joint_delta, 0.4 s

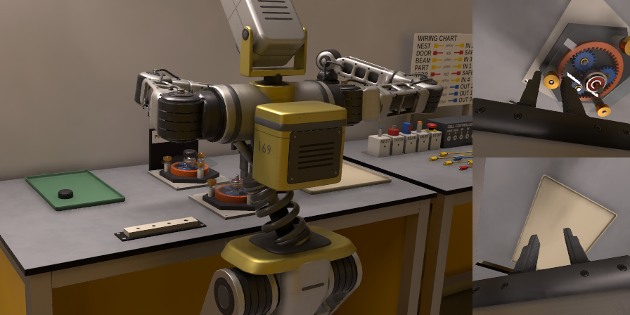R joints 84 90 -69 120 -82 104 -97, 318 -394 1022, 0 0 -100, 79 61 0, 40. L joints 92 -11 -97 86 93 -83 117, 326 -139 921, 0 0 -100, -36 93 0, 32. Torso joints 402. Base. Camera -1112 825 1409, 82 -52 -25, -53 -85 4

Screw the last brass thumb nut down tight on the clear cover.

L500500500500500500499470
